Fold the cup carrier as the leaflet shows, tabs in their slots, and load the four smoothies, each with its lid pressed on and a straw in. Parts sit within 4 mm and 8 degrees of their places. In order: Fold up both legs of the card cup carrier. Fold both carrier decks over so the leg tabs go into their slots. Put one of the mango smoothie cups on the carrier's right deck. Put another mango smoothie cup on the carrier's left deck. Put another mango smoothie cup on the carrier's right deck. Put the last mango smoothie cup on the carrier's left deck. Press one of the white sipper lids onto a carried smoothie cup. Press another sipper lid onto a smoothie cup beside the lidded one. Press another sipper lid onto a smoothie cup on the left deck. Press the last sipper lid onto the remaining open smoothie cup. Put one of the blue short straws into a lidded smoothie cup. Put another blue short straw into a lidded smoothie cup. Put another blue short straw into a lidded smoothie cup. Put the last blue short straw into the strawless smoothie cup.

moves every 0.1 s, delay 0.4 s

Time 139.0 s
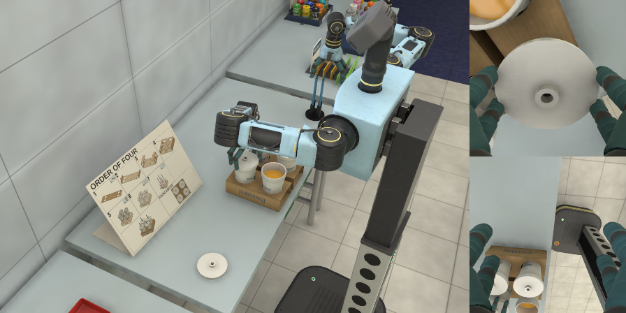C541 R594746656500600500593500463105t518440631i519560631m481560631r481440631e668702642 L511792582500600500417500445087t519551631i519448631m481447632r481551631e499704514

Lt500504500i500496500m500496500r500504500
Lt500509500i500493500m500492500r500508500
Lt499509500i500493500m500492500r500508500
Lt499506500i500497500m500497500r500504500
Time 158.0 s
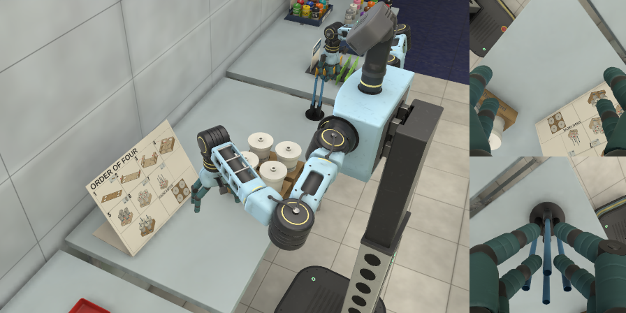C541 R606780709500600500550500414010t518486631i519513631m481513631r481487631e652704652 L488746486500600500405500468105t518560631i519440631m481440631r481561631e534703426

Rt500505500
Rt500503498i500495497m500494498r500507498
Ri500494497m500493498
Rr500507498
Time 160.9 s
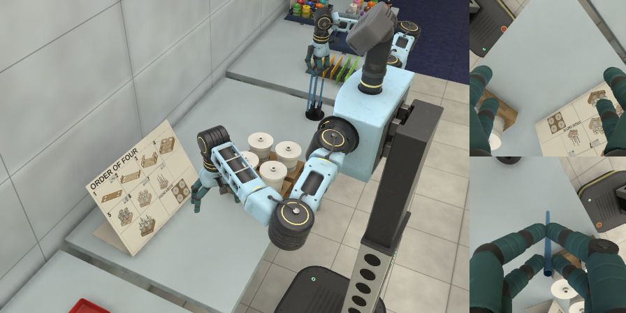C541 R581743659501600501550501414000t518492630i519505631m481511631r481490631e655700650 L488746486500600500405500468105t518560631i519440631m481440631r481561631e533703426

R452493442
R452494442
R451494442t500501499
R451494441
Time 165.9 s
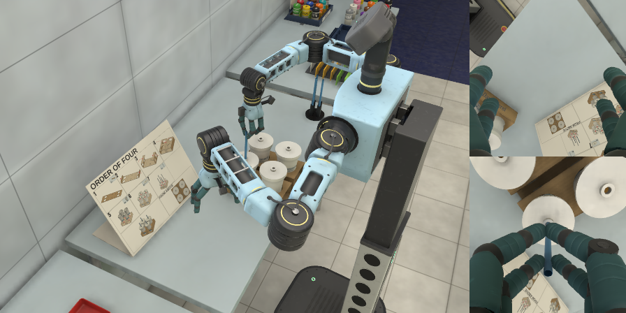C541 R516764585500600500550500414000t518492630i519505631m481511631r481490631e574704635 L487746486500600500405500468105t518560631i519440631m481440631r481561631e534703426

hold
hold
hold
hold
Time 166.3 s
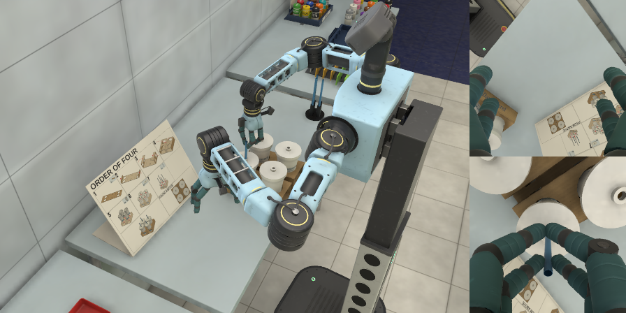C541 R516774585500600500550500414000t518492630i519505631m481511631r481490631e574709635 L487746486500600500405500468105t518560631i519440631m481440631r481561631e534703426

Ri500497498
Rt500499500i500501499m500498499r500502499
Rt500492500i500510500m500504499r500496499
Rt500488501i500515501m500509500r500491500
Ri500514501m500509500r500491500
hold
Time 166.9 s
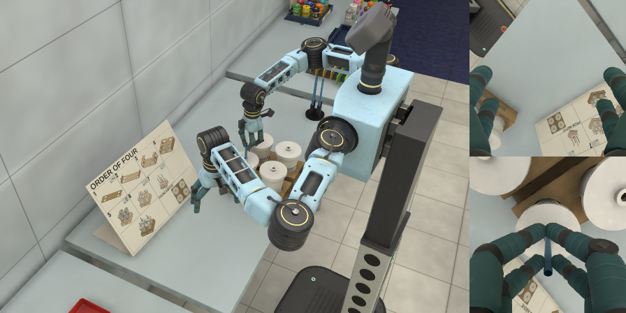C541 R516776585500600500550500414000t518492630i519505631m481511631r481490631e574709634 L487746486500600500405500468105t518560631i519440631m481440631r481561631e534703426

Rt500499500i500504500m500503500
Ri500501500
R501498501
R501488501
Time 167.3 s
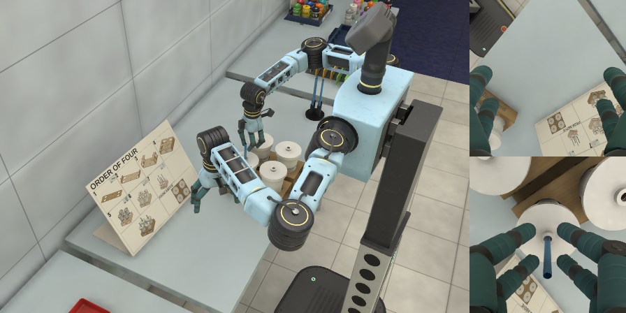C541 R516776585500600500550500414021t518480631i519518631m481518631r481482631e574709635 L487746486500600500405500468105t518560631i519440631m481440631r481561631e534703426

R502476502
R508462508500502500500
R515456518500505500500
R527465533499506500500
R536478546500507500500
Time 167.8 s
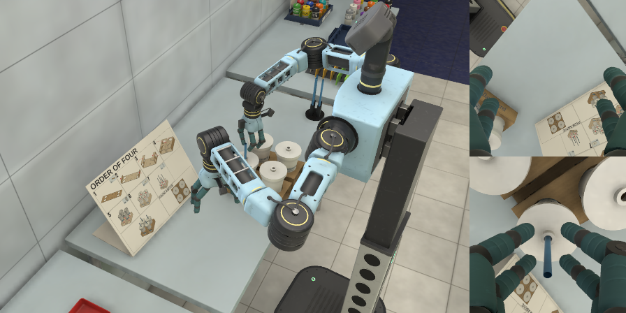C541 R516775585500600500550500414024t518480631i519520631m481520631r481480631e574709635 L487746486500600500405500468105t518560631i519440631m481440631r481561631e534703426

R543490555500507500500
R546496559500507500500e558495536
R547499560500507499500e563494533
R548500560500508499500e565495527
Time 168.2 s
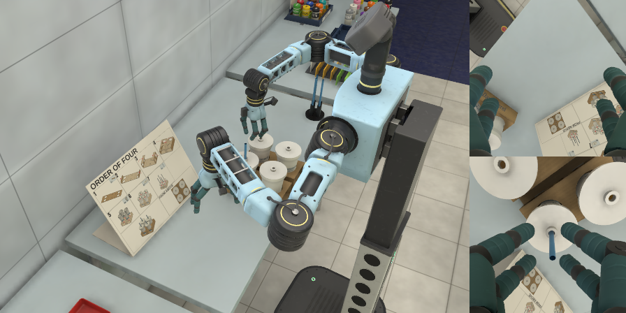C541 R519763589499600500547500412024t518480631i519520631m481520631r481480631e578704639 L487746486500600500405501468105t518560631i519440631m481440631r481561631e534703426

R548500560500508499500
R548500560500508499500
R548500560500507499500
R548500560500507499500
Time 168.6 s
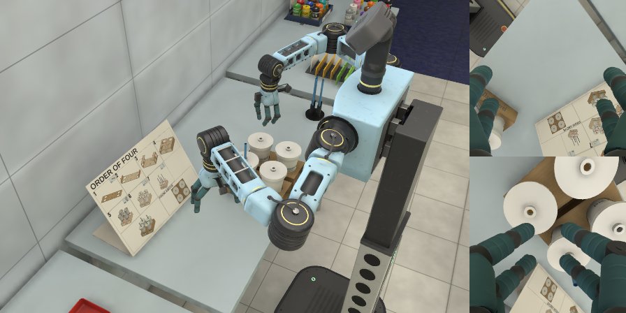C541 R532761607498600500541500409024t518480631i519520631m481520631r481480631e596702651 L487746486500600500405500468105t518560631i519440631m481440631r481561631e534703426

R548500560500507499500
R548500560501507499500
R548500560501507499500
R548500560501508499500
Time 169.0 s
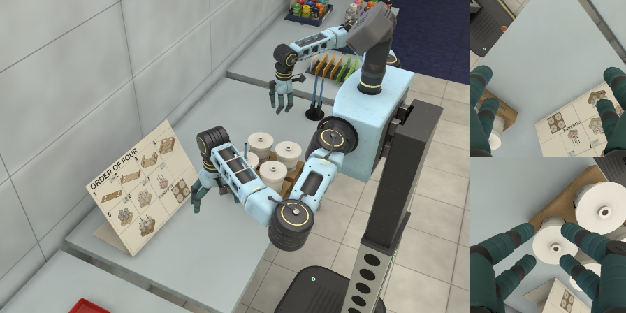C541 R547761625498600499533500406024t518480631i519520631m481520631r481480631e617702657 L487746486500600500405501468105t518560631i519440631m481440631r481561631e534703426

R548500560501508499500
R548500561501508499500
R548500560501507499500
R548500560500507499500
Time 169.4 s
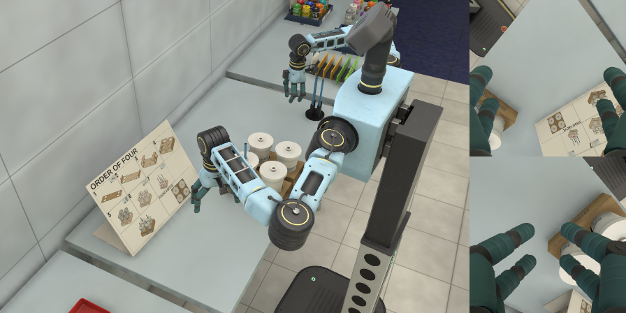C541 R561761643498600499526500403024t518480631i519520631m481520631r481480631e637702656 L488746486500600500405500468105t518560631i519440631m481440631r481561631e534703426

R547500560500507499500
R547499560501507500500
R547499560501507500500
R547500559501507500500
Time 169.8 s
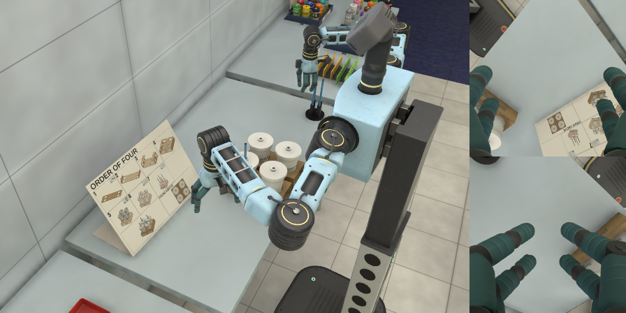C541 R575761662499600499518500402024t518480631i519520631m481520631r481480631e652702652 L488746486500600500405500468105t518560631i519440631m481440631r481561631e534703426

R545504556501508499500
R541508550501507499500
R530515537501506499500
R520519523501505499500
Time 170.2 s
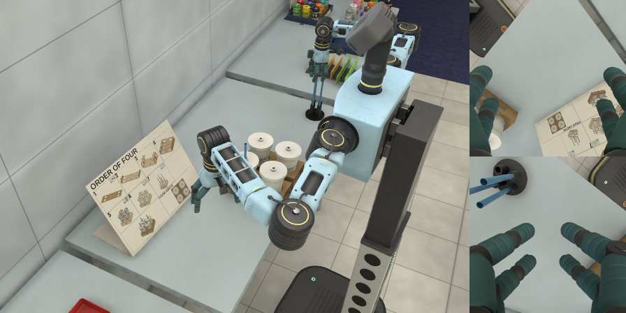C541 R589761680499600499511499401024t518480631i519520631m481520631r481480631e659701648 L488746486500600500405500468105t518560631i519440631m481440631r481561631e534703426

R510516511
hold
hold
hold
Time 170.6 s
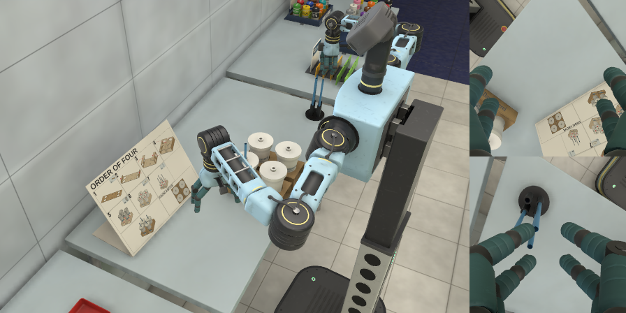C541 R602763696499600499503499400024t518480631i519520631m481520631r481480631e660701648 L488746486500600500405500468105t518560631i519440631m481440631r481561631e533703426

hold
hold
hold
R500500499
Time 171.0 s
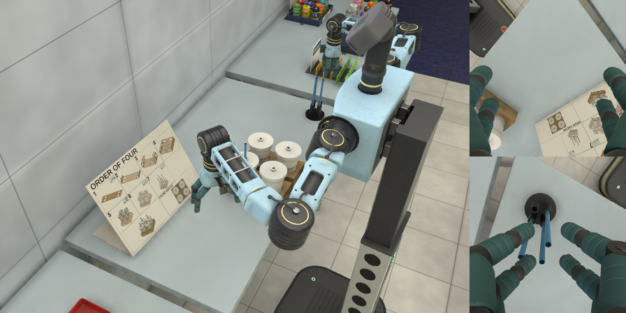C541 R604767699500600499501499400024t518480631i519520631m481520631r481480631e660701648 L488746486500600500405500468105t518560631i519440631m481440631r481561631e534703426

R500500498
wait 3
R500508499501500500500
R500516499
R500525499
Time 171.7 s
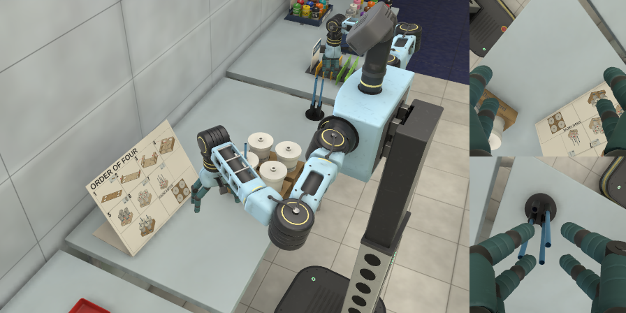C541 R604767699500600500501500400024t518480631i519520631m481520631r481480631e660701648 L488746486500600500405500468105t518560631i519440631m481440631r481561631e533703426

R500529500
R501529499
R501524499
R501516499
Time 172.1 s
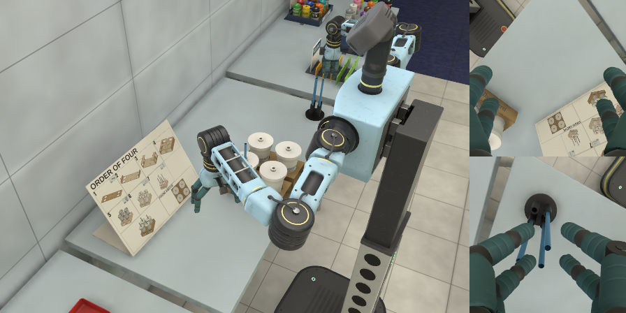C541 R604770699500600500501500400024t518480631i519520631m481520631r481480631e660701648 L488746486500600500405500468105t518560631i519440631m481440631r481561631e533703426

hold
hold
R501500499
hold
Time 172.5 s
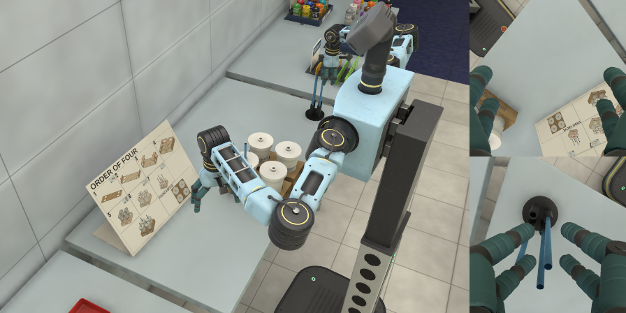C541 R604779699500600500501500400024t518480631i519520631m481520631r481480631e658702649 L488746486500600500405500468105t518560631i519440631m481440631r481561631e533703426

hold
Rt500506500i500494500m500495500r500505500
hold
Rt500506500m500495500r500505500
Rt500506500i500494500m500495500r500505500
Rt500506500i500494500m500495500r500505500
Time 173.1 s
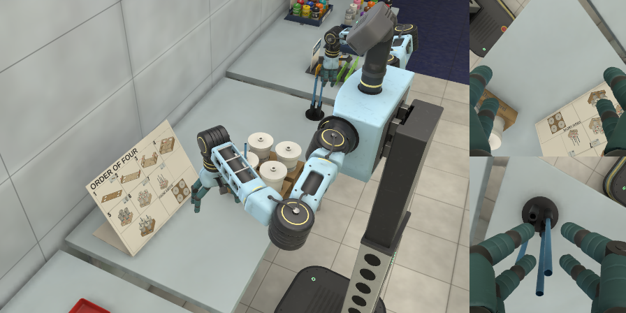C541 R604780699500600500501500400024t518480631i519520631m481520631r481480631e658702649 L488746486500600500405500468105t518560631i519440631m481440631r481561631e534703426

Rt500506500i500494500m500495500r500505500
Rt500506500i500494500m500495500r500505500
Rt500505500i500494500m500495500r500505500
Rt500502499i500497499m500497499r500503499
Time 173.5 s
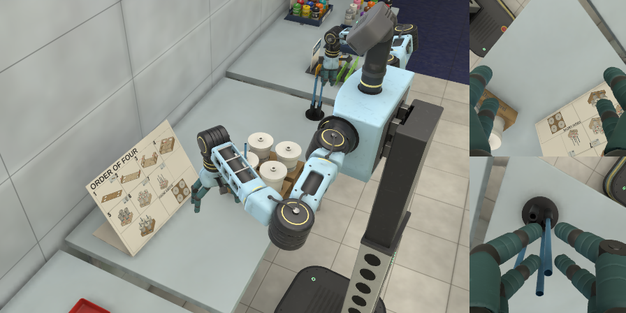C541 R604780699500600500501500400009t518488631i519513631m481514631r481486631e658702649 L488746486500600500405500468105t518560631i519440631m481440631r481561631e533703426

Rt500504497i500493496m500493496r500508496
Rt500502498i500496497m500495497r500505497
hold
hold
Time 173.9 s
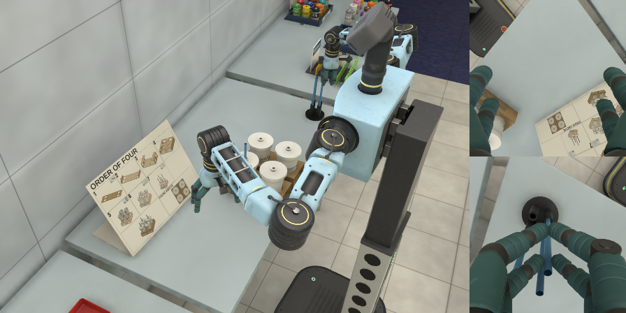C541 R604780699500600500501500400000t518494632i519508632m481511632r481489632e658702649 L488746486500600500405500468105t518560631i519440631m481440631r481561631e533703426

R501487499
R500473499
R500455499
R500443497
R496437490500499500500
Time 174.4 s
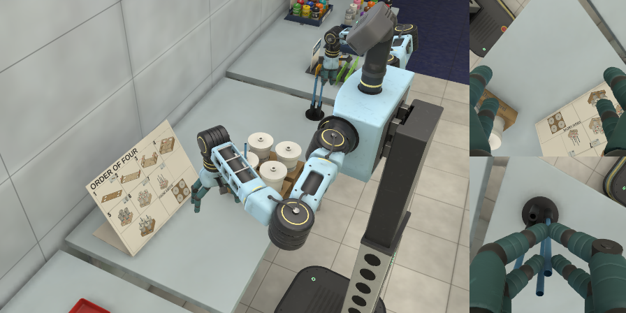C541 R604780699500600500501500400000t518494631i519507631m481510631r481489631e658702649 L488746486500600500405500468105t518560631i519440631m481440631r481561631e533703426

R491438478500498500500
R483450462
R477462448499498500500
R472472439499497500500
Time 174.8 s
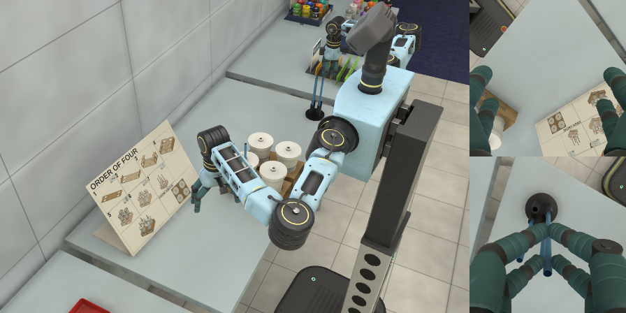C541 R604767699500600501501501400000t518494631i519507630m481510631r481489631e660701648 L488746486500600500405500468105t518560631i519440631m481440631r481561631e534703426

R470477435
R469479433499497500500
R469480432
R469481432499498500500
